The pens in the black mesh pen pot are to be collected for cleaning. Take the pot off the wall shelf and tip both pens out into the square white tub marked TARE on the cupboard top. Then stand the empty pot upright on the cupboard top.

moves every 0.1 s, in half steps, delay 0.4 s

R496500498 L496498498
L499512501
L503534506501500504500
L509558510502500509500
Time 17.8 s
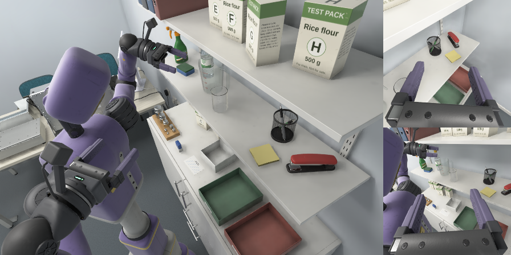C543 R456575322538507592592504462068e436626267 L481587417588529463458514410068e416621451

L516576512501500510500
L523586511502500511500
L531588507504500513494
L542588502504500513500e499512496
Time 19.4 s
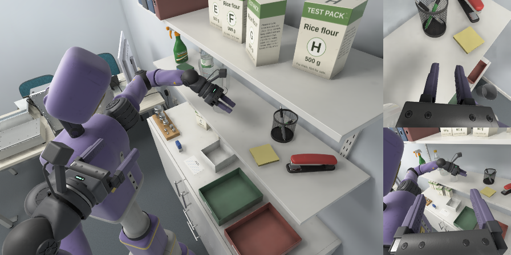C543 R457575322538507592592504462068e436626267 L526635410574557464454504412024e441617451

L574486466502500509500
L558486472503498506500
L539486478501498504500
L522490486
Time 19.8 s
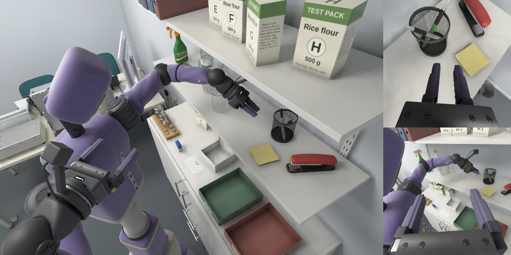C543 R457575322538507592592504462068e436626266 L546635402567565465453501412020e462609442

hold
R494498500
hold
hold
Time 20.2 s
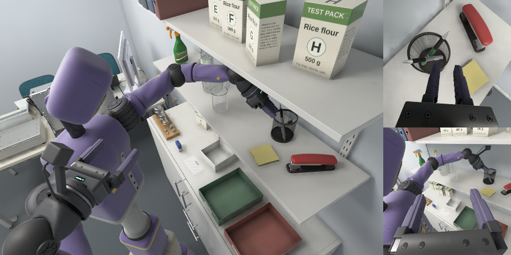C543 R457576322538507592592504462068e436626266 L557633398565568466454500411020e472606432

hold
L496498496
L493496495
hold
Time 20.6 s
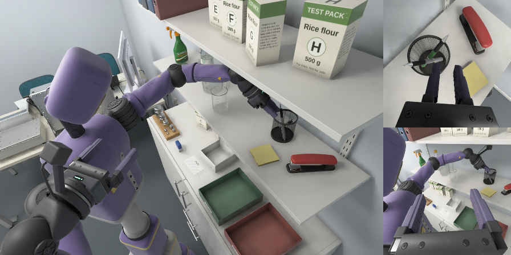C543 R456575322538507592592504462068e436626266 L557633398565568466454500411020e472606432

hold
hold
hold
L502512493503504506500
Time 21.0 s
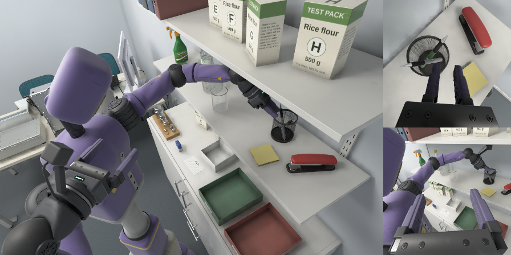C543 R456575322538507592592504462068e436626266 L557633397565568467454500411020e472606432

L508528491506508513500
L510534491512510519500
L511530488513512521500
L509528486510510518500
L509528486507506510500
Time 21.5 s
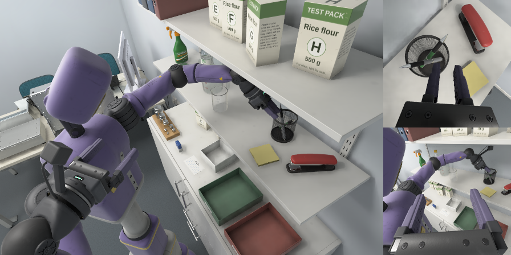C543 R456575322538507592592504462068e436626266 L558636397560572466451500413020e475606429

L508522488504502504500
L503516492
L499508496
hold
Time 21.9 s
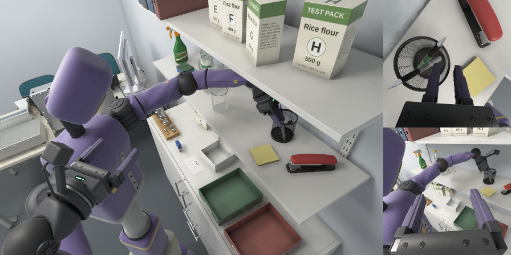C543 R457575322538507592592504462068e436626266 L562643394548582468445499417020e482608417

hold
L492500500499500499480
hold
hold
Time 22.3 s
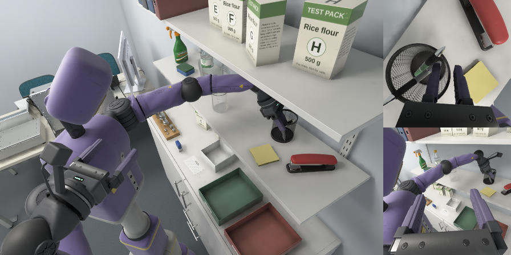C543 R456575322538507592592504462068e436626266 L564646393547582468445500417020e484609412

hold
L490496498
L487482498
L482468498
